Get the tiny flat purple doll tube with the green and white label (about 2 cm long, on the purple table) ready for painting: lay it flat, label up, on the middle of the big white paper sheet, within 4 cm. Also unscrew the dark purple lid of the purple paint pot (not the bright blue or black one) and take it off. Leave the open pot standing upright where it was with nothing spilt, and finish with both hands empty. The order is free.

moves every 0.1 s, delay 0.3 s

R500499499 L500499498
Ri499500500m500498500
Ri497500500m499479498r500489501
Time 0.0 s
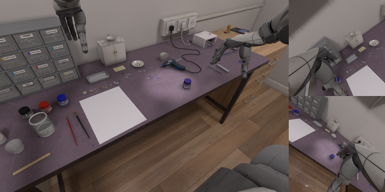C543 R574577369500600500448500585104t509490633i525612635m507613635r489613631e638563284 L444554374501600501553500415104t509510633i525388635m506387635r489387631e402511283

Ri494500500m498453484r499455493
Ri493500499m500442458r499437468
Rm501458454r500446443
Rm502482467r501475449
Rr501495476
Rm500499493r501499493
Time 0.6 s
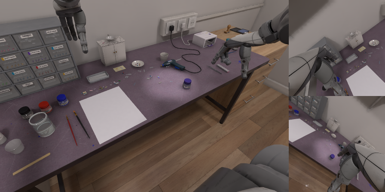C543 R574577369500600500448500585078t509490633i518612634m505556606r488556612e638563285 L444554374501600500553500415104t509510633i525388635m506387635r489387631e402511283

Rm500500495r501501497
hold
Re499507503
Re496515508
Re495519510
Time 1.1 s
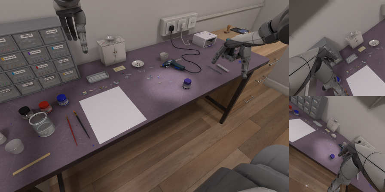C543 R574577369500600500448500585073t509490633i517612634m506547581r489543572e638563285 L444554374501600500553500415104t509510633i525388635m506387635r489387631e402511283

R498499500500499500500t501505501i500491502e495514510
R496499501500497500500t501508501i499488502e496506509
R493498505500495500500t502511500i500486501
R490499508500492500500t502511500i500489499
R487500511500489500500t502510499i500490495
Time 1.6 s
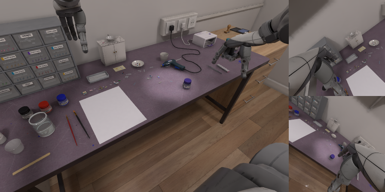C543 R574577369499600500447500585068t509493634i517607635m507547580r490544571e637569288 L444554374501600500553500415104t509510633i525388635m506387635r489387631e402511283

R484500514501487500500t502509496i500490492 L499499499
R483502516501485500500t502510493i500490490
R482503518501485500500t502510490i500491492
R482504518500485500500t502510492i500491496
R481505518500484500500t502510495i501490499
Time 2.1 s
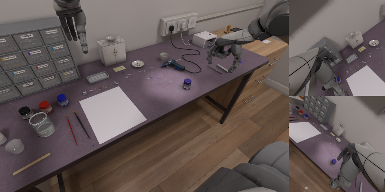C543 R567578375500600500433500574041t512510632i517587629m507547580r490544571e635566294 L444555374501600500553500415104t509510633i525388635m506387635r489387631e402511283

R481506517501484501500t501508498i501489500
R481507517501485501500i501495500
R481508517501485501500t501504500i501495500e488476521
R481508518501484500500t501504500
R481509518501484500500i500497500
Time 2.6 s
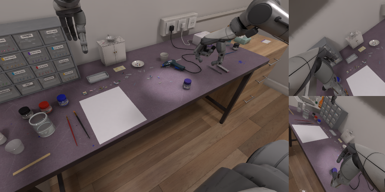C543 R558581385500600499415501552019t515524622i518572624m507547580r490544571e630558305 L444555374501600500553500415104t509510633i525388635m506387635r489387631e402511283

R481509518501485501500t501504500
R483509517501487501500t501504500
R484509517501486501500t500502500
R482511517501485501500t500504499i501494498m500500499r500500499
R480513518500484501500t500501500i500499500m500501500r499500500
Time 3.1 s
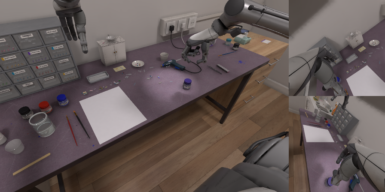C543 R549587394501600499404501527012t516530622i518569624m507547580r490544571e623543317 L444554374501600500553500415104t509510633i525388635m506387635r489387631e403511283

R480513519500485500500t500503500i500497499
R480512519501485500500t500501501i499502501m500500501r500500501 L499499498
R480513518501484500500
R480514518501484500500
R480514518501485499500e460513528
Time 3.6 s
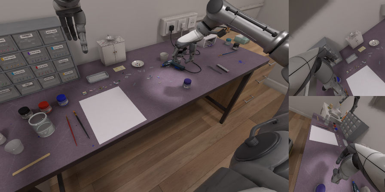C543 R540593404500600499400500501007t517534622i518566623m507547580r489544571e610556332 L444555374501600500553500415104t509510633i525388635m506387635r489387631e402511283

R480514518501485499500e459508526
R481515518501486499500e457507525
R481519519501487500500e455509522
R481523519501488500500
R481528519500489500500
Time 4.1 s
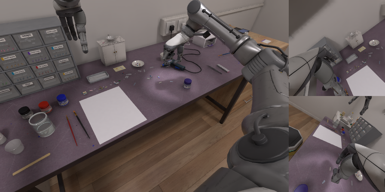C543 R530601414500600499404500473007t517534623i518567624m507547580r489544572e592565346 L444554374501600500553500415104t509510633i525388635m506387635r489387631e403511283

R482530518501490499500
R484527516501491499500
R487522513501492499500
R490516509501495499500
R493511504501497499500
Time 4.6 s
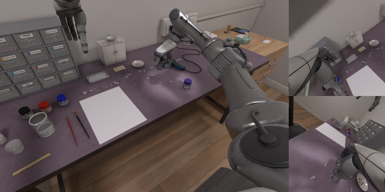C543 R521615424499600499411499454007t517534623i518567624m507547580r489544572e568569356 L444555374501600500553500415104t509510633i525388635m506387635r489387631e403511283

R497505500501498499500
hold
hold
hold
hold
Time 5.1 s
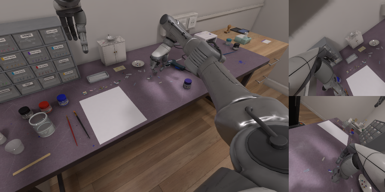C543 R517621428500600499415499447007t517534623i518567624m507547580r489544572e548565361 L444554374501600500553500415104t509510633i525388635m506387635r489387631e403511283

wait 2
Re494506499
Re492509498
Re489508498
Re487504499
R499499496e486502499
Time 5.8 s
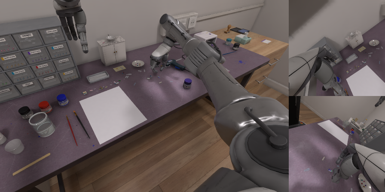C543 R517621429500600500415500448007t517534623i518567624m507547580r489544572e547565361 L444554374501600500553500415104t509510633i525388635m506387635r489387631e403511283

R500502496e487499499
R499506496e487494500
R498509496e485486502
R500508496e484481502
R503506496e491487501
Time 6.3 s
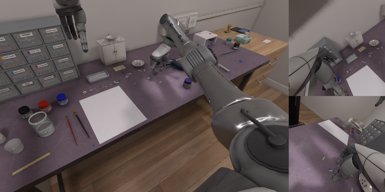C543 R517622429500600499415500448007t517534623i518567624m507547580r489544572e544569360 L444554374501600500553500415104t509510633i525388635m506387635r489387631e403511283

R503505496
R502505495501500500500
R500503495
R499501495
hold
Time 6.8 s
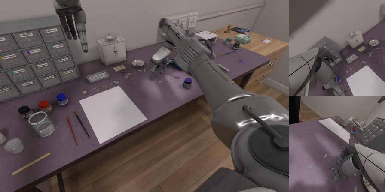C543 R518626429500600500415500448007t517534623i518567624m507547580r489544572e539563361 L444554374501600500553500415104t509510633i525388635m506387635r489387631e403511283

hold
hold
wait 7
R500499496501501501500e517511497
R500499495502500501500e531521495
R501499493503500502500e533522495
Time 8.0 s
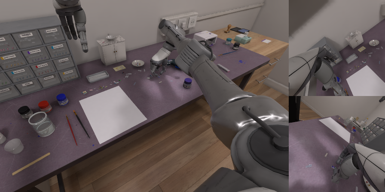C543 R518628429500600500415500448007t517534623i518567624m507547580r489544572e540564361 L444554374501600500553500415104t509510633i525388635m506387635r489387631e403511283

R501499494503500502500
R500500495503500502500
R499501496502500502500
R500501497
R500501498
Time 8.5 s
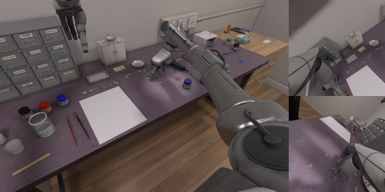C543 R517628429499600504415501448007t517534623i518567624m507547580r489544572e552572359 L444554374501600500553500415104t509510633i525388635m506387635r489387631e403511283

R500501497
R499500497
R500500497
R500500497
R500500497
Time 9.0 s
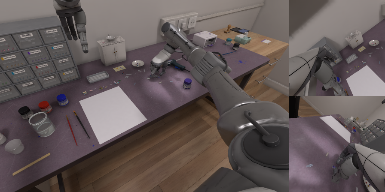C543 R517630429497600505415500448007t517534623i518567624m507547580r489544572e555574358 L444554374501600500553500415104t509510633i525388635m506387635r489387631e403511283

R500500497
R500499497
R500499497
R500500497
hold
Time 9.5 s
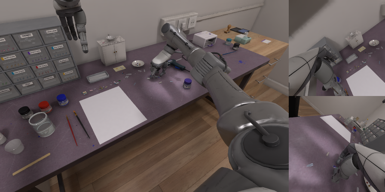C543 R517631429497600505415500448007t517534623i518567624m507547580r489544572e554574358 L444554374501600500553500415104t509510633i525388635m506387635r489387631e403511283

R500500497
Ri500501500
R500498497
hold
hold
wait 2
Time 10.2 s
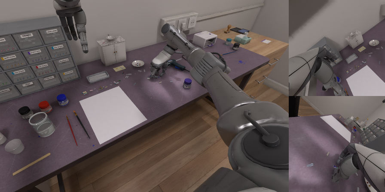C543 R518631429497600505415500448007t517534623i518568623m507547580r489544572e554574358 L444554374501600500553500415104t509510633i525388635m506387635r489387631e403511283

hold
hold
R500499497
hold
R500500497
hold
hold
Rt500499500
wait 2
Rt501504500i500498501
Rt501505500i500496501
Rt501505500
Rt501505500i501495500
Rt501505500i501495500
Rt501505500i501495500
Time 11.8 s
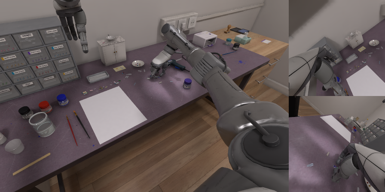C543 R517631429497600505415500448004t517536622i518567624m507547580r489544572e554574358 L444554374501600500553500415104t509510633i525388635m506387635r489387631e403511283

Rt501505500i500496501
Rt501504500i500496501
Rt500501499i499500500
Rt500504498i500497498m500500499r500500499
R500500498t501506497i501496497m500500496r500500497
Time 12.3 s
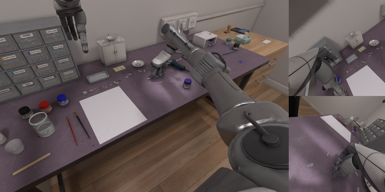C543 R517631429497600505415500448000t518543623i520560623m507547580r489544572e554574358 L444554374501600500553500415104t509510633i525388635m506387635r489387631e403511283

Rt501506498
Rm500500496r500500497
Rt500505498m500500497r500500497
Rt500505498m500500497r500500497
Rm500500497r500500497
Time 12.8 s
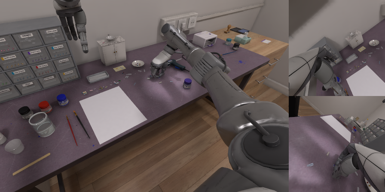C543 R518631429497600505415500448000t518544623i520560623m507547577r490544569e554574358 L444554374501600500553500415104t509510633i525388635m506387635r489387631e403511283

hold
R500500497m500500497r500501497
hold
hold
R500498497t500505498m500501499r499501499
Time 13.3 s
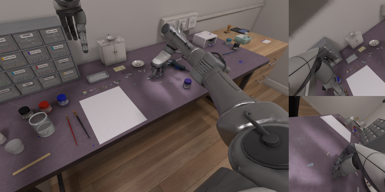C543 R518631429497600505415500448000t518544623i520560623m507547572r490544565e554574358 L444554374501600500553500415104t509510633i525388635m506387635r489387631e403511283

R500495497
R500492497
R499490497
R499490497
R499489497
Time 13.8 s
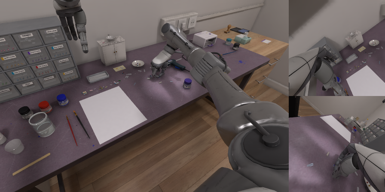C543 R518630429497600505415500448000t518544623i520560623m507548570r489546562e554574358 L444554374501600500553500415104t509510633i525388635m506387635r489387631e403511283

R500489497
R500489497
R500489497
R500489497
R500492497
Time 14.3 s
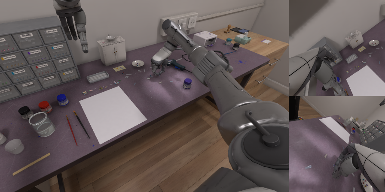C543 R518626429497600505415500448000t518544623i520560623m507548570r489546562e556573358 L444554374501600500553500415104t509510633i525388635m506387635r489387631e403511283

hold
hold
hold
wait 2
R500497496
R500497495
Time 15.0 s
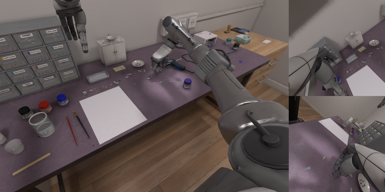C543 R518623428497600505415500448000t518544623i520560623m507548570r489546562e557572358 L444554374501600500553500415104t509510633i525388635m506387635r489387631e403511283

hold
hold
hold
R496498494
R492499490
R489499486
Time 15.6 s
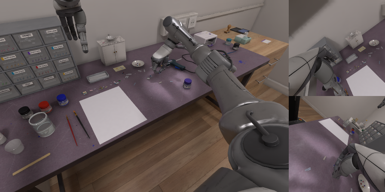C543 R518622428497600505415500448000t518544623i520560623m507548570r489546562e558572358 L444554374501600500553500415104t509510633i525388635m506387635r489387631e403511283

R486499483
R482498479
R478498476
R477498474
R477499474
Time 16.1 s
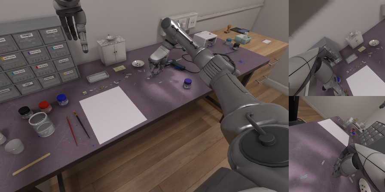C543 R513622423497600505415501448000t518544623i520560623m507548570r489546562e563576356 L444554374501600500553500415104t509510633i525388635m506387635r489387631e403511283

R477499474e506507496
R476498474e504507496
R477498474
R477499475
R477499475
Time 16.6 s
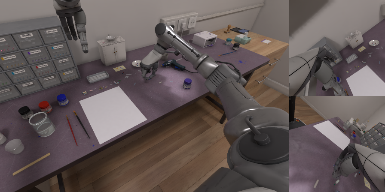C543 R502622411498600506415501448000t518544623i520560623m507548570r489546562e569582353 L444554374501600500553500415104t509510633i525388635m506387635r489387631e403511283

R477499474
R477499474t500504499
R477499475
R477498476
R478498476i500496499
